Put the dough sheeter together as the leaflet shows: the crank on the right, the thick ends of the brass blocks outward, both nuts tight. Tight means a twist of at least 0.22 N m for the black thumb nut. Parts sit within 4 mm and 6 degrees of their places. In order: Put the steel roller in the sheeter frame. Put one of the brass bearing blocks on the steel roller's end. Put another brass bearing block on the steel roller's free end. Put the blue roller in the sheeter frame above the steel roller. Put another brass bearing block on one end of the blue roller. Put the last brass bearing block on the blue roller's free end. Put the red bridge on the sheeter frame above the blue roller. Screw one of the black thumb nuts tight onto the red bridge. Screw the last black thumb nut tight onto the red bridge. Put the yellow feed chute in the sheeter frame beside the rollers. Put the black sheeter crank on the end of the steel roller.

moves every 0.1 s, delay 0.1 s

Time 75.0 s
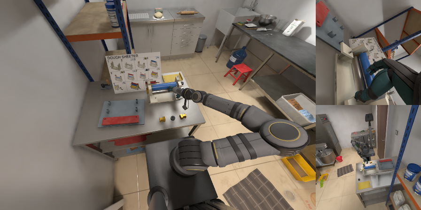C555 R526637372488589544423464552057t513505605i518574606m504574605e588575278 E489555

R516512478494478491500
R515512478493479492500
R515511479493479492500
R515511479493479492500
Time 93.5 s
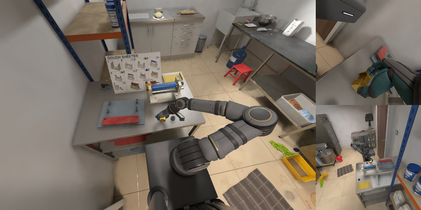C555 R506663340497598518402500482035t513515604i518562605m503562605e588583295 E489555

hold
hold
hold
R501484502
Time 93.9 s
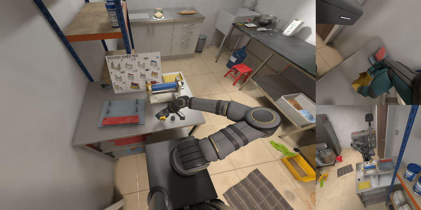C555 R506660340497598518402500482034t514515605i516562605m502562605e588582293 E489555

R502469504
R506453511500500499500
R510448520499500498500
R515450531500500497500t501535487m501486496
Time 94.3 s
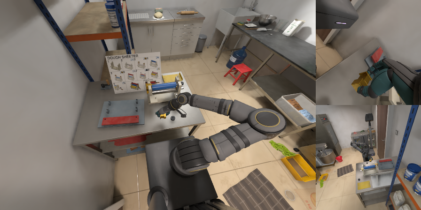C555 R507652341497598518402500482034t514515605i516562605m502562605e588580290 E489555

R517457537500500496500
R517469537
R516477534500499497500
R518480537501500496500
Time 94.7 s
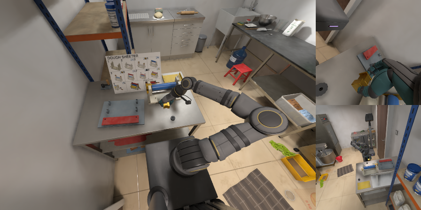C555 R512636352501598518402504482034t513515605i516562605m502562606e586578292 E489555

R521478543501500495500
R523475550502500495500e486501527
R525474552502500495500
R525474552502500495500
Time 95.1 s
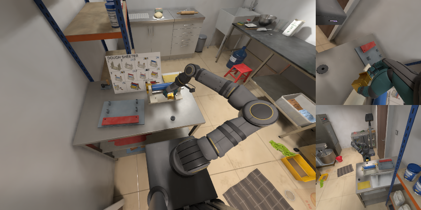C555 R519629367505598519402509481034t512515604i516562605m503562606e583577299 E489555

R523475549501500495500
R520479542501500496500
R517483538501500496500
R520486541502500495500
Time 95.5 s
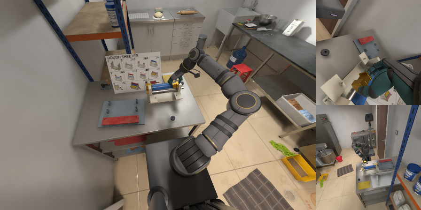C555 R528620384510598520403514481034t512515604i516562605m503562606e575578310 E489555

R521490545502500495500
R518502537502500496500
R511513524501500497500
R505514510
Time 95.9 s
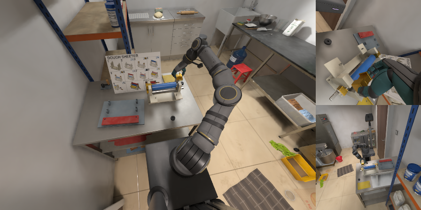C555 R535617398515597521404519481034t512515604i516562605m503562606e565580320 E489555

hold
hold
hold
R500499500
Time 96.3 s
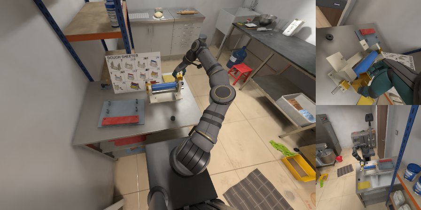C555 R536621401516596521404520481034t512515604i516562605m503562606e564582322 E489555

hold
R500501500501500500500t501535487i501477493
R500503499502499500500
R500505499
R500506499
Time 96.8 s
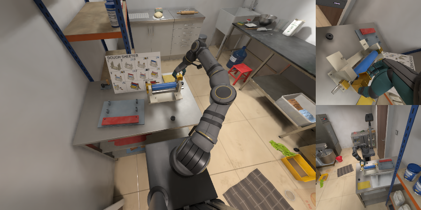C555 R536621401516596522404521481034t510515604i518561605m503562606e565582322 E489555

R500505500
R501503500
R502502499t506535487i498478493
R503502500
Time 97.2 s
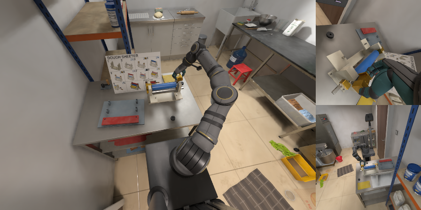C555 R536623401516596523404521481034t509515604i519561605m503563606e566583321 E489555

R504503500500500502500
R504504501499500506500
R505506501498500509500
R506508501498500512500t507535487
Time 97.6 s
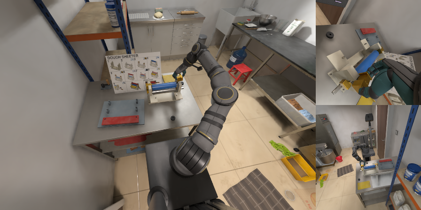C555 R537623401513596523403518481034t509515604i517561605m503562606e567584322 E489555

R506510501498500512500
R505511501498500511500
R503510500498500507500
hold
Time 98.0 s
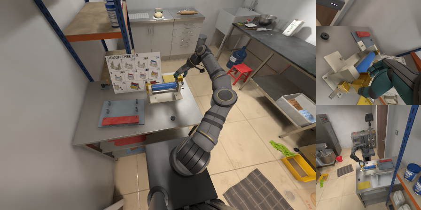C555 R538625401499598521402503481034t511514604i517561605m502561605e568588322 E489555

hold
hold
R501502499
R501497499
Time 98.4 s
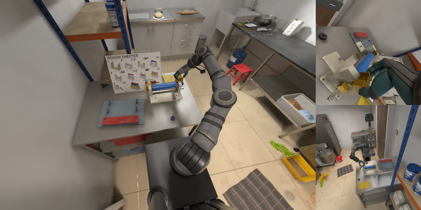C555 R538625401496598521402500481034t510514604i517561605m502562605e568589322 E489555

R500494499500499497500
R498492500501500495500
R496490499502500490500e497490499
R494490499502500486500t503535487i500477492
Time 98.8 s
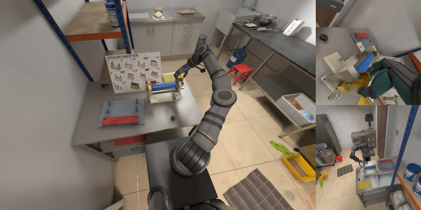C555 R538624401499598520402503480034t512514604i517561605m503561606e568587322 E489555

R493492499502500486500
R494494499502500488500
hold
hold
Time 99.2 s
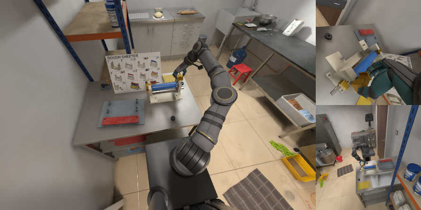C555 R536621401514596523404518481034t512514604i519561605m503562606e566583322 E489555

hold
R499500500501499499500
R499501499503499499500
R499501499504499499500
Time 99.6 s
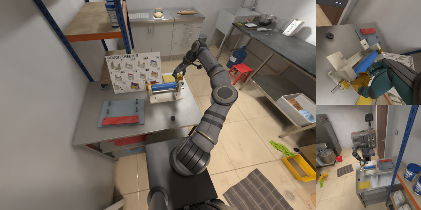C555 R536621401516596524404521481034t512514604i519561605m503562606e565583321 E489555

R499502498504499499500
R499503499
R500505499
R500504500
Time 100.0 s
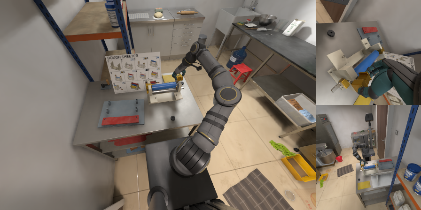C555 R536622400517594528405523480034t511514604i519561605m503562606e568582320 E489555

R501503500
R501501500
R503501500
R503501500499500503500
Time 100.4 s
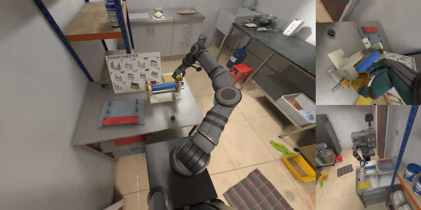C555 R536624400517594528405523480034t511514604i519561605m503562606e568582319 E489555

R504502500499500506500
R505504501498500510500
R506506501498500512500
R505508501497500512500
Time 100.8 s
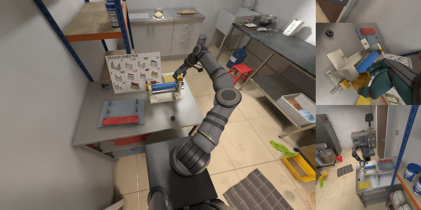C555 R537624401509596527403515480034t511514604i519561605m503561606e569584320 E489555

R505509500498500511500
R503508500498500507500
hold
Ri498479494m501487496
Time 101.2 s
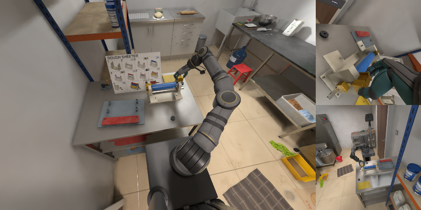C555 R537625401497597525402502480034t510513604i519560605m503561605e571588320 E489555

hold
hold
R501501500
R500496500
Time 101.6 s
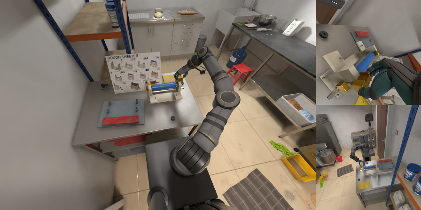C555 R538625401497597525402502480034t510513604i518560605m503561605e571589321 E489555

R499493500500500497500
R498491500501500494500
R496490499502500489500
R494490498503500486500
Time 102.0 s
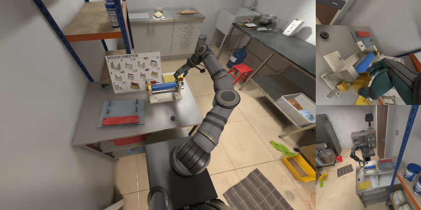C555 R537623401501597525402506480034t511514604i518560605m503561606e570587320 E489555

R493492498503500486500
R494494499502500489500
R496497499501500493500
R498498500
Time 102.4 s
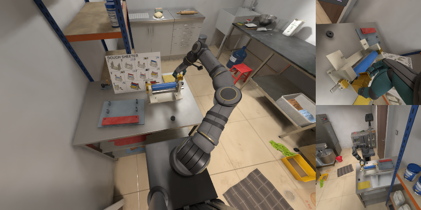C555 R536621400516595528404522481034t511514604i518560605m503561606e568581319 E489555

hold
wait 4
R500499499
hold
hold
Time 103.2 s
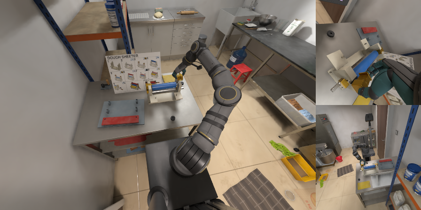C555 R536621400517594528405523481034t511514604i518560605m503561606e567581319 E489555

hold
R500501499501499501500
R501502499502499502500i499478492m501486495
R501504499503499503500
R502504499503500504500
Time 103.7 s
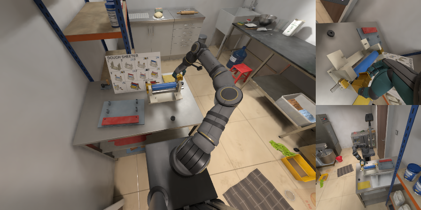C555 R536621400516594529405522480034t511514604i519560605m504561606e568581319 E489555

R501505499
R501506499
R500505500501500500500
R501503500
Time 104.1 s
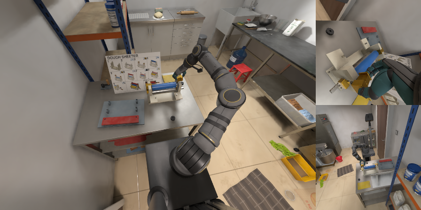C555 R536623400513594531404520481034t511514604i519560605m504561606e570582317 E489555

R502501500
R503501500
R504503501499500503500
R504504501499500506500
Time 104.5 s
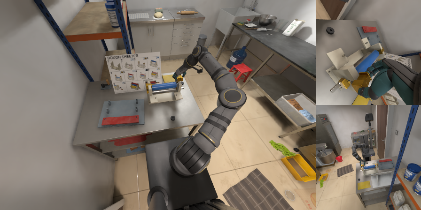C555 R536624400513594532404520481034t511514604i519560605m504561606e571582317 E489555

R505506501498500510500e507516502
R506507501498500511500
R506509501497500512500
R505510501497500511500
